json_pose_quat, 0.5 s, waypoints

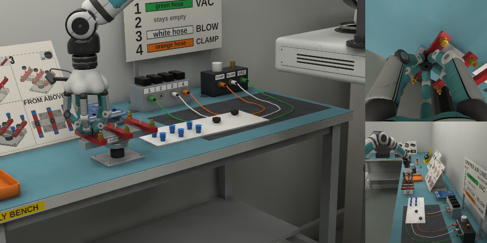R 490 519 980, 0 0 -100, -43 -90 0, 20, tips 0 -18 146, 17 -6 147, 11 14 147, -10 15 147, -16 -5 147. Camera -722 1301 1399, 71 -64 -28, -67 -74 -3
{"arm": {"position": [0.490, 0.519, 0.980], "rotation": [0.000, -0.975, 0.223, -0.002], "gripper": 0.020, "thumb": [0.000, -0.018, 0.146], "index": [0.017, -0.006, 0.147], "middle": [0.011, 0.014, 0.147], "ring": [-0.010, 0.015, 0.147], "little": [-0.016, -0.005, 0.147]}}

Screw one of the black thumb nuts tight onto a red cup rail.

{"arm": {"position": [0.490, 0.519, 0.982], "rotation": [-0.001, -0.978, 0.209, -0.001], "gripper": 0.006, "thumb": [0.000, -0.016, 0.146], "index": [0.014, -0.005, 0.146], "middle": [0.008, 0.013, 0.146], "ring": [-0.009, 0.012, 0.146], "little": [-0.014, -0.005, 0.146]}}
